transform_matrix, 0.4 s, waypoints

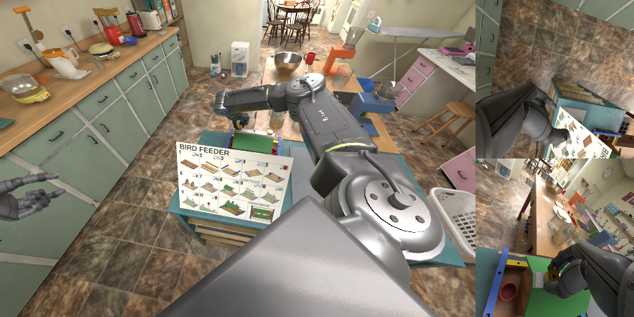R 600 -393 171, 0 0 -100, 18 -98 0, 17, tips 13 24 104, 20 53 105, 5 55 105, -9 36 47, -18 35 43. L 504 202 355, 22 -89 -40, 2 -41 91, 25, tips 13 -13 105, 13 -66 106, 6 -37 62, -8 -34 56, -18 -33 50. Base. Head -35 52. Camera 116 -43 684, 50 -35 -79, -57 -82 0
right matrix: 0.984 0.176 0.001 0.600 0.176 -0.984 -0.003 -0.393 0.000 0.003 -1.000 0.171; gripper: 0.017; thumb: 0.013 0.024 0.104; index: 0.020 0.053 0.105; middle: 0.005 0.055 0.105; ring: -0.009 0.036 0.047; little: -0.018 0.035 0.043
left matrix: 0.975 0.016 0.221 0.504 0.208 -0.406 -0.890 0.202 0.075 0.914 -0.400 0.355; gripper: 0.025; thumb: 0.013 -0.013 0.105; index: 0.013 -0.066 0.106; middle: 0.006 -0.037 0.062; ring: -0.008 -0.034 0.056; little: -0.018 -0.033 0.050
base: 0.000 0.000 0.000
head: -0.611 0.906

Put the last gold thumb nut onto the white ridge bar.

right matrix: 0.984 0.176 -0.001 0.600 0.176 -0.984 -0.003 -0.392 -0.002 0.003 -1.000 0.171; gripper: 0.023; thumb: 0.013 0.021 0.104; index: 0.020 0.056 0.105; middle: 0.005 0.058 0.105; ring: -0.009 0.035 0.047
left matrix: 0.975 0.017 0.220 0.505 0.208 -0.406 -0.890 0.202 0.074 0.914 -0.400 0.355; middle: 0.005 -0.037 0.062; ring: -0.008 -0.034 0.055
head: -0.608 0.907
